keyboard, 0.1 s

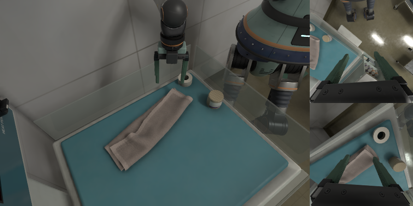R 20 483 441, -5 100 -8, 100 5 -3, 74. L 426 269 296, 0 100 0, 98 0 -21, 80. Camera 573, -5 81 58, 100 7 0

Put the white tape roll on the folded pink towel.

R> d14 r1 w16 i1 q4 z5
